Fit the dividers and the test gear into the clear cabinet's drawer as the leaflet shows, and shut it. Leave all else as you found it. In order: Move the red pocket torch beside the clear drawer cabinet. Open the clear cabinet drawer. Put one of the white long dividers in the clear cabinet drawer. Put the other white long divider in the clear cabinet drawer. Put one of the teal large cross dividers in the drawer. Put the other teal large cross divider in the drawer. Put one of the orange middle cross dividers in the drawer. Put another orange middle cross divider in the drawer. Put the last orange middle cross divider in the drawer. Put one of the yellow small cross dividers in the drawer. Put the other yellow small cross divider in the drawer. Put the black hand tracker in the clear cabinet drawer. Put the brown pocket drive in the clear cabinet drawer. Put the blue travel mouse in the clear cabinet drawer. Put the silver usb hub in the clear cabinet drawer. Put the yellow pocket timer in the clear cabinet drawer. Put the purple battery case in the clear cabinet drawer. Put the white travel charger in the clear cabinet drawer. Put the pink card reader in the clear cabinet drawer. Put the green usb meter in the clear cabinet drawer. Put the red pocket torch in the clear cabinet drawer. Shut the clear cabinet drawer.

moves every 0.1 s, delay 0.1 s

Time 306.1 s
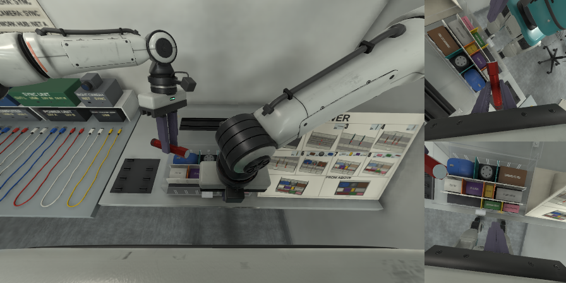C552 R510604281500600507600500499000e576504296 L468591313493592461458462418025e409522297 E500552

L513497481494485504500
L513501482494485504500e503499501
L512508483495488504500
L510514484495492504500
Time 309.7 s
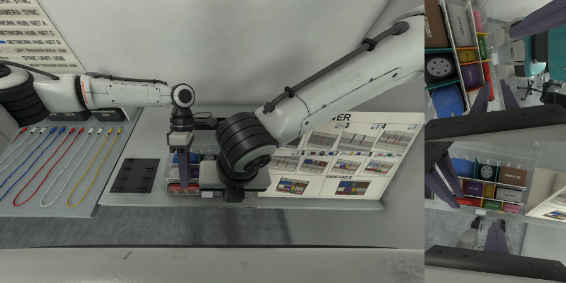C552 R510603281500600507600500499000e576504296 L479611295498581442499442419031e415533300 E500552

L499481507
L497478508
L493478507501500500539
L483478508504500500500e484482493
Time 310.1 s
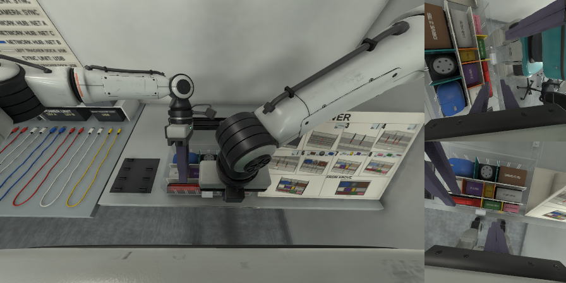C552 R510603281500600507600501499000e576504296 L478604297498581442498442419031e415530300 E500552

L472478508507500500500
L464479508508501500500
L460482507508501500500
L458486507509500500500e464487475
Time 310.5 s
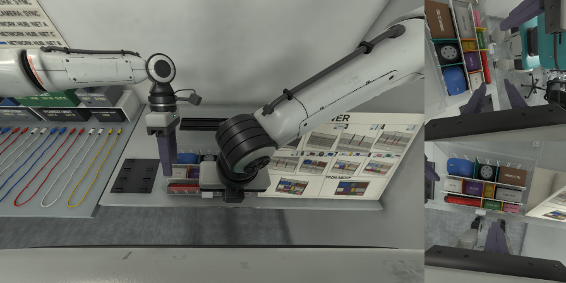C552 R510604281500600507600500499000e576505296 L467595301498587450498450413063e404523295 E500552

L456490506509500500500
L456492505508501500500
L456494506508500500500
L456495506509500500500e470498468
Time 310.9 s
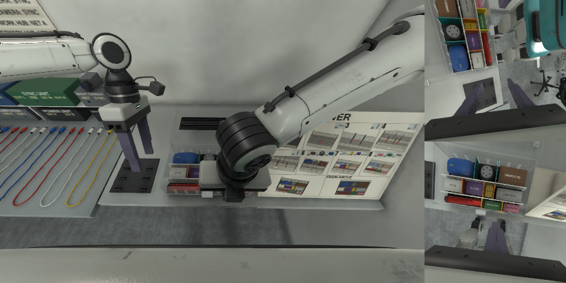C552 R510603281499600507600501499000e576504296 L448590303499593463497463407070e388519283 E500552

L459495506508500501500
L475497503505500501500
L492499501
L499500501
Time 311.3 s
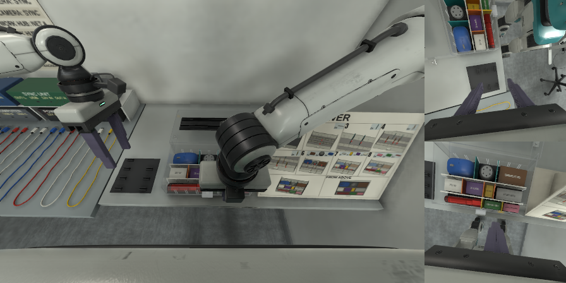C552 R510603281500600507600501499000e576504296 L433588306499596473498473404070e377520271 E500552

hold
R498502500
R490510499499500500500
R481519498497500500500
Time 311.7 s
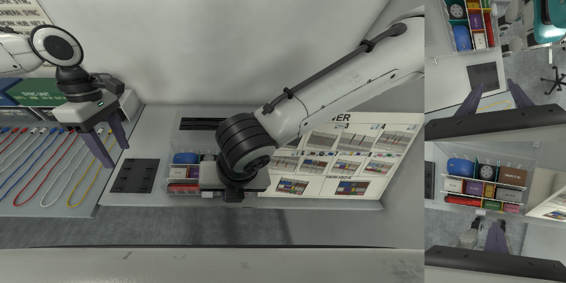C552 R510603281500600507600501499000e575505296 L432588306499596474498474404070e377520271 E500552

R477522497496500500500 L500500500
R479522497497500500500e475515507
R484521498
R487519499
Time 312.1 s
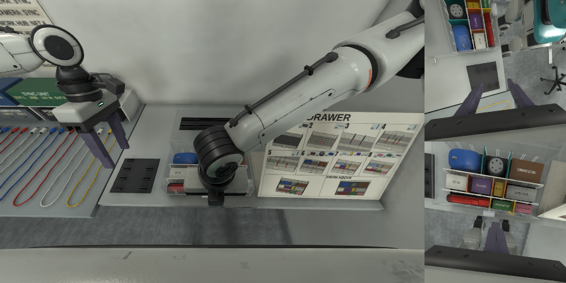C552 R501612280500600502600500499000e565511300 L432588306498596473498473404070e377520270 E500552

R490518500
R492517501
R495510500
R498503500
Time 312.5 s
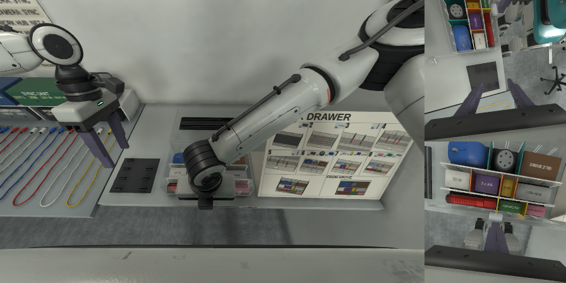C552 R496620280500600502600500499000e558517301 L432587306498596473498473404070e377519270 E500552

hold
hold
R500500506
R501500512
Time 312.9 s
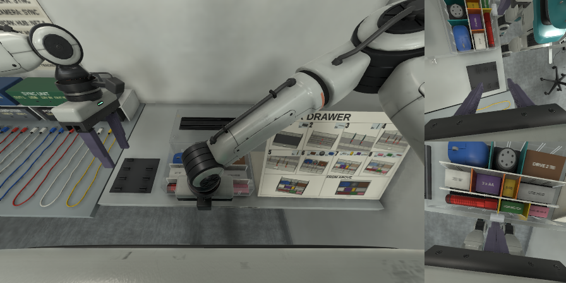C552 R496621280500600502600500499000e558517302 L432587306499596473498473404070e377519271 E500552

R501500515
R501500519500500500500
R500500524
R500500528e505500500
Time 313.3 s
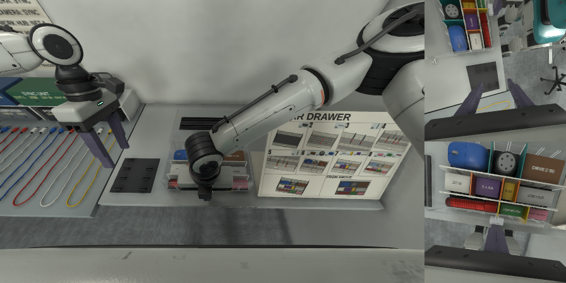C552 R496621287500600501600500499000e560518302 L432587306499596473498473404070e377519271 E500552

R500500531
R501500533
R501499533
R501499533
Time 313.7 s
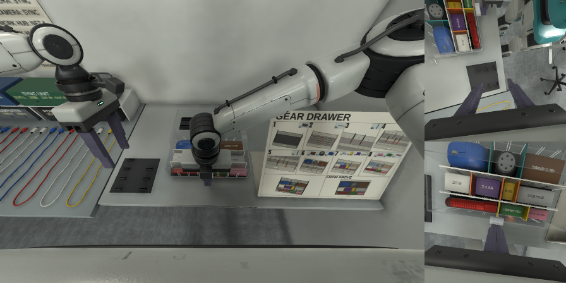C552 R496621300500600501600500499000e563519302 L432588306499596473498473404070e377519271 E500552

R501499533
R501499532e499503501
R501500530
R501500527
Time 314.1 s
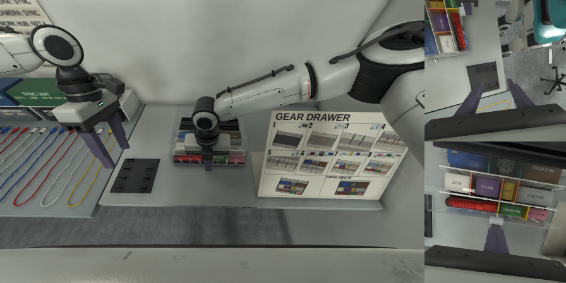C552 R497622314500600501600500499000e564523302 L432588306499596474498473404070e377520271 E500552

R501500522
R501500519
R501500515
R500501511
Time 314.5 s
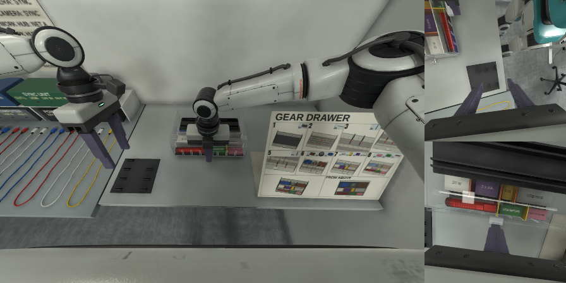C552 R497622324500600501600500499000e563525303 L432588306499596473498473404070e377520271 E500552

R500501508
R500500506
hold
hold
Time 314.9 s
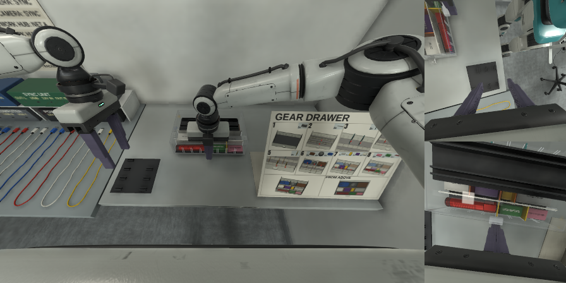C552 R497622326500600501600500499000e562526303 L432588306499596474498473404070e377520271 E500552

hold
R500500499
R500499494
R500496488e501492499
R500494485500500500540
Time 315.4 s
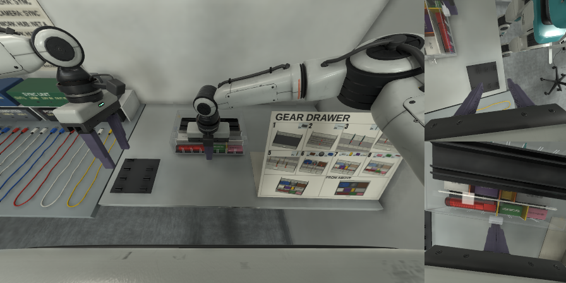C552 R497622325500600501600500499000e563526303 L432588306499596473498473404070e377520271 E500552

R501490483500500500540
R503486483499500500540
R504481482499500500540
R505479480500500500540
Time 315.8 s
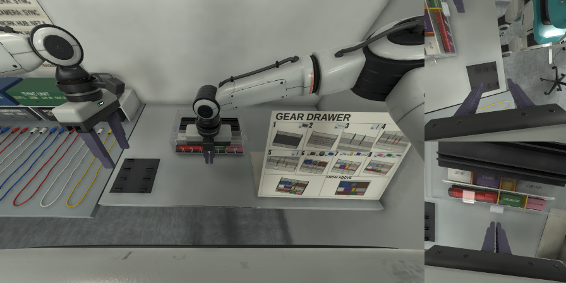C552 R498617318500600502600500499016e565520302 L432588306499596473498473404070e377520271 E500552

R508477479500500500533
R510476478e512480493
R511476478
R512476478
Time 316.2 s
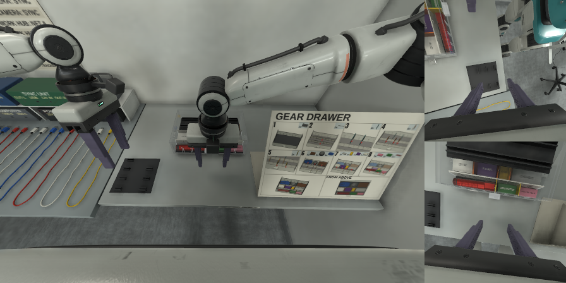C552 R501606309499600502600501499070e571512299 L432588306499596473498473404070e377520271 E500552

R512475478
R511476479
R507485487
hold
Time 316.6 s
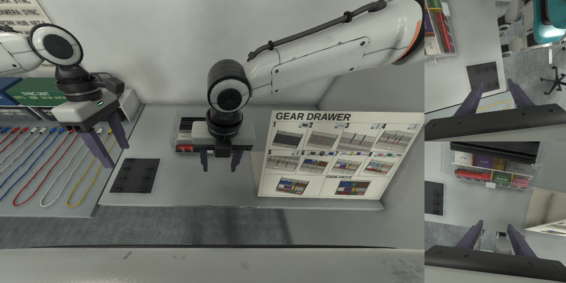C552 R505597300499600502600501499070e578505295 L432588306499596473498473404070e377519271 E500552

hold
hold
hold
hold
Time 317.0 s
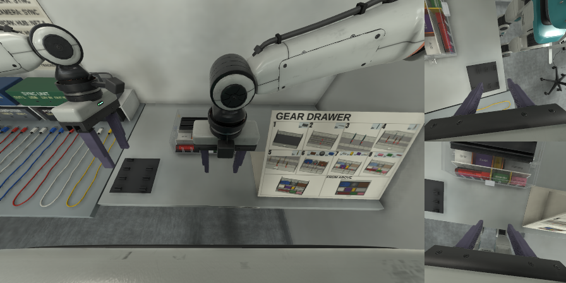C552 R506594298499600502600501499070e578504295 L432588306499596473498473404070e377519270 E500552

hold
hold
hold
hold
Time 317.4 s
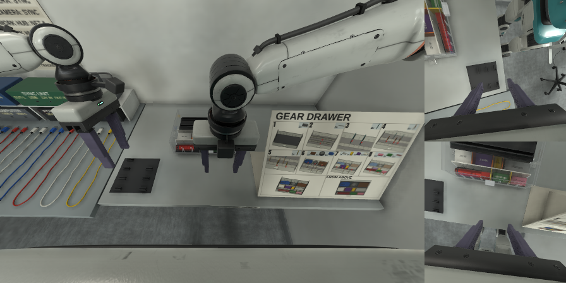C552 R506594298499600501600501499070e578504295 L432588306499596473498473404070e377519270 E500552

hold
hold
hold
hold
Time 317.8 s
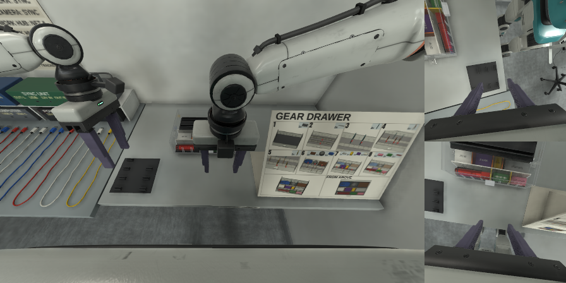C552 R506594298499600501600501499070e578504295 L432588306499596473498473404070e377519271 E500552

done
